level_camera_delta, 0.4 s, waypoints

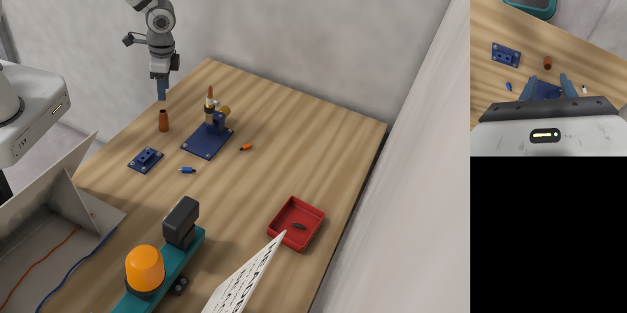R -143 707 965, 0 100 0, 4 0 100, 46. Base. Camera 852, 6 70 71, 100 -8 0

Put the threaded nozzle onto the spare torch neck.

R496581496500472500500 B500500500
